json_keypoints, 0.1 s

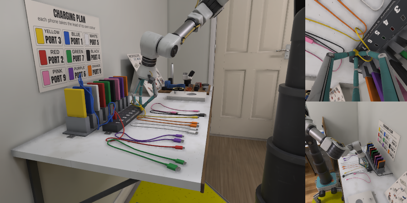R 538 -265 41, 27 -21 -94, 96 6 26, 13, tips 0 -9 199, 9 9 198, -14 7 200. Base. Camera 214 562 286, 30 -92 -25, -95 -30 -2
{"arm": {"points": [505.8, -239.8, 153.5, 522.6, -266.5, 36.6, 554.0, -264.4, 45.2], "thumb": [0.0, -9.4, 199.2], "index": [9.3, 9.4, 198.1], "middle": [-13.6, 7.5, 199.6]}, "base": [0.0, 0.0, 0.000]}

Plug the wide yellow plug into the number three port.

{"arm": {"points": [502.5, -242.0, 150.6, 532.8, -266.6, 36.2, 560.1, -262.6, 46.4], "thumb": [0.0, 9.1, 193.9], "index": [6.3, 5.6, 196.8], "middle": [-13.5, 7.5, 199.7]}, "base": [-0.1, 0.0, 0.000]}
